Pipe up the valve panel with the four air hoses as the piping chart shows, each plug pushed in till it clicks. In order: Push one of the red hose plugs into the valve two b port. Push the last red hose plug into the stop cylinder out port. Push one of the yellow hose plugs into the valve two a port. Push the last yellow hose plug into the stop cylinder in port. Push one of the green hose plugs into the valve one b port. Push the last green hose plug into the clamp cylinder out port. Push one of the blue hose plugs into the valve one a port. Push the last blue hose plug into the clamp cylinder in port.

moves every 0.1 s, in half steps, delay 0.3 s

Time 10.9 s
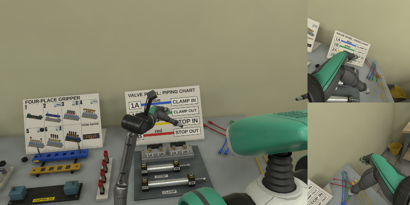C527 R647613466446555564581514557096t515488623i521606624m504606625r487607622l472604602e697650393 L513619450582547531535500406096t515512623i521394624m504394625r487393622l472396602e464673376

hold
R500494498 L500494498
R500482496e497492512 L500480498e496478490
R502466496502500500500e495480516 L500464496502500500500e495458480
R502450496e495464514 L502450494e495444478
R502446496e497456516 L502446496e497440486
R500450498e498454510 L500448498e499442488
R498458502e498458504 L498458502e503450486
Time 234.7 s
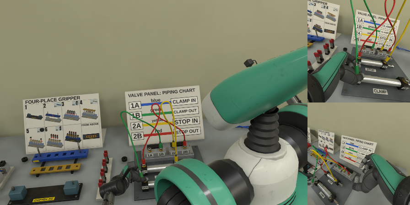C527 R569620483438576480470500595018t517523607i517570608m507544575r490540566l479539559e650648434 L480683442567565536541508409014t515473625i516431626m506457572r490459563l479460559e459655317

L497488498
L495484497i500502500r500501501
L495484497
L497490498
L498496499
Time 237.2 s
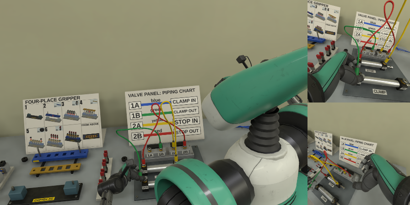C527 R561617485438576481476505597012t518527607i518566608m507544575r490540566l479539559e652639441 L479680441567565536541508409014t515474625i515433626m506457574r490460566l478461560e458654317

R419486500488522500500t500499499i500499499
R405488500487526498500t500503499i500497499m500500499r500500499l500500499 Li500499500
R391492498486528496500t500501500i500499500m500500501r499500500l500500501
R386496495486528496500t500501501i500501501l500500501
R386500492486528496500e375470526
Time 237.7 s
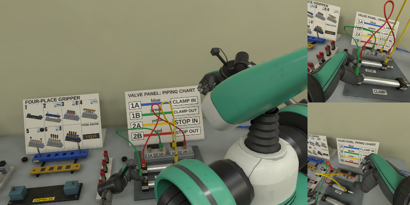C527 R542612487437576485495515599012t517527606i518564608m507544574r490540566l479539559e638627457 L479680441567565536541508409014t515474625i515433625m506457574r490460566l478461560e457653317

R388504492486530496500e391452517
R393504492486530496500e401442509
R395504496485528497500e400442499
R394502498485528497500e392452487
R393506500485530497500e386462474
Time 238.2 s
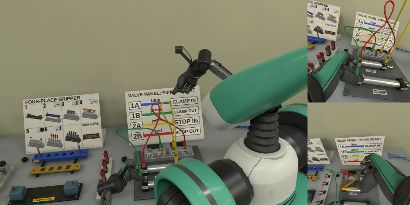C527 R510612486437578492524529593010t517529607i518564608m507544575r490540566l478539560e600617467 L479680441567565536541508409014t515474625i515432625m506457574r490460566l478461560e457653317

R395520496483530496500e388470463
R403534492483530496500e405464459
R422552488483530496500e430464464
R449572483485530497500e457480474
R477592480485528497500e475512486
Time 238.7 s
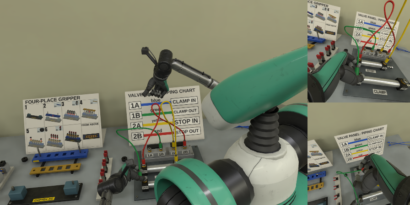C527 R482615486439579497548540578010t517529607i518564608m507544575r490540566l478539560e571606460 L479680441567565536541508409014t515474625i515432625m506457574r490460566l478461560e457653317

R499602476485526497500e495538497
R509608475485524497500e502552501
R512606474485524497500e501556498
R506606476488522497500e497554493
R497602479489518498500e492548487
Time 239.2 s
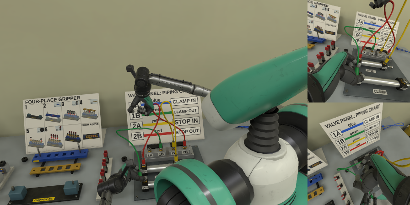C527 R473634482442581502566546559010t517529607i518564608m507544575r490540566l478539560e565607456 L479680441567565536541508409014t515474625i515432625m506457574r490460566l478461560e457653317

R488590485492514497500e486540481 Li500500501
R485564493496508499500e487524484
R488538497r501500500
R496514499 Li500501500
Rl501500500 Li500502500
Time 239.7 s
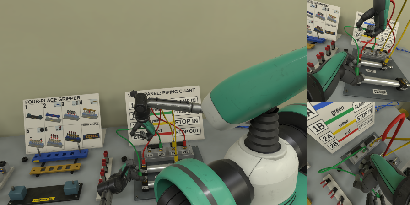C527 R473661476444583504576550541010t517529607i518564608m507544575r490540566l478539560e563620454 L479680441567565536541508409014t515474625i515432625m506457574r490460566l478461560e457653317

R500500500500500500500 Li500502499
R500500500
hold
hold
hold
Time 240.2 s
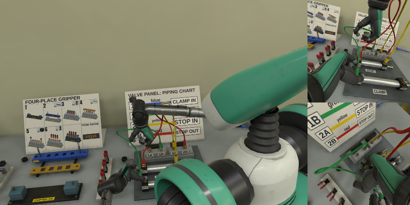C527 R472666476444583504577550540010t517529607i518564608m507544575r491540566l479539560e562621453 L479680441567565536541508409014t515474625i515433626m506457574r490460566l478461560e457653317

R498500499
R496504499l500500499 Li499500500
R491510499
R488514500
R486518500 Li500499500
R484520502
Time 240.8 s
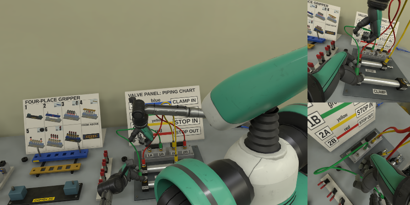C527 R472666476444583504577550540010t517529607i518564608m507544575r491540566l479539560e561621452 L479680441567565536541508409014t515474625i515434625m506457574r490460566l478461560e457653317

R487520501l500500501
R489516502e490496493
R492512502e493490496
R494506501e497490498
hold
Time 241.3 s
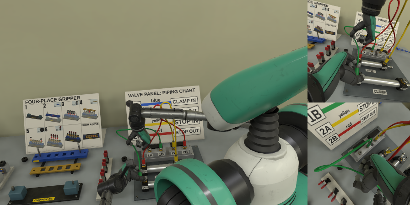C527 R468671476444583503577550540010t517529607i518564608m507544575r491540566l479539559e558622449 L479680441567565536541508409014t515474625i515433625m506457574r490460566l478461560e457653317

hold
hold
Rt500505500i500495500
hold
Ri500495500 Li500500501
Rt500502500i501495500
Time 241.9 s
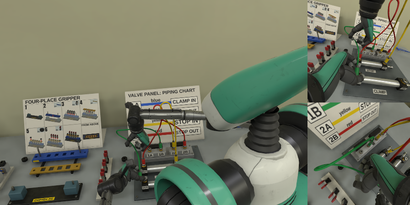C527 R467672476444583504577550540009t517529607i518564608m507544575r491540566l479539560e557620448 L479680441567565536541508409014t515474625i515433625m506457574r490460566l478461560e457653317

Ri501495500
Rt500502500i501494500 Li500501500
Rt500503499i500495499 Li500502499
Rt500503499i500495499
Rt500504499i501495498
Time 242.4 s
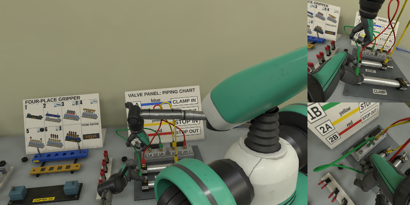C527 R467672476444583503577550540000t517535607i519556608m507544575r491540566l479539560e557620448 L479680441567565536541508409014t515474625i515432626m506457574r490460566l478461560e457653317

Ri501495498
Rt500502499i500498499
Rt500505497i501495497m500500498r499500498l500500499
Rt501508495i502492495m500500497r500500497l501500497
Rt501509495m500500497r500500497
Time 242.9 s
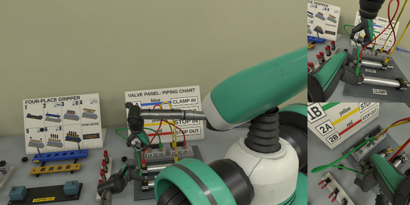C527 R467672476444583503577550540000t518536607i519553609m507544575r491540566l479539560e557620448 L479680441567565536541508409014t515474625i515433625m506457574r490460566l478461560e457653317

Rm500500497r500500497l501501497
Rm500500497r500500497l501500497
Rm500500497r500500497
Rm500500497r500500497l500500498
Rm500500497r500500497l500500498
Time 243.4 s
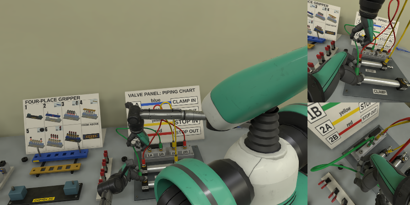C527 R467672476444583503577550540000t519536607i522552608m507544570r490540562l479540556e557620448 L479680441567565536541508409014t515474625i515433625m506457574r490460566l478461560e457653317

Rm500500497
Rm500500497r499501498l500501498
Rm500500497 L498500499t500499500
R497496501m500501498 L495500497
R494492501502498501500m500501498r500502499l500501499e499488502 L489498495
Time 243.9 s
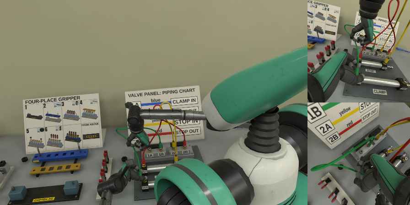C527 R467672476444583504577550540000t519536607i522552608m507544566r491539558l479539553e557620449 L479680441567565536541508409014t515474625i515433625m506457574r490460566l478461560e457653317

R493486500503498502500e499482504 L480496494i500502500
R492480502506496502500l500501499e501482503 L472496491
R490472501508496503500r500502499 L467496488
R487468498509494504500 L464496489
R485464497511492505500 L463494490499504502500i500500499
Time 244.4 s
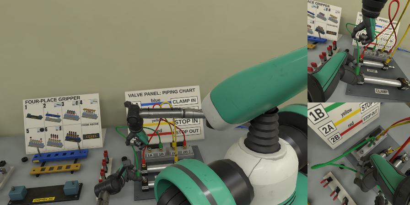C527 R465670476443582505576550542000t519536607i522552608m507545562r490542556l478541551e556618449 L475680440567565536541508409013t515473625i515434625m506457574r490460566l478461560e456652316

R485464493514490504500 L458494494498508503500i500500499
R485464486517490506500 L454496497497510505500i500499500
R487468480522488507500 L452496500494514506500i500499501
R490468472523486508500 L452494500494516506500
R490468467526484507500 L453494503494516506500
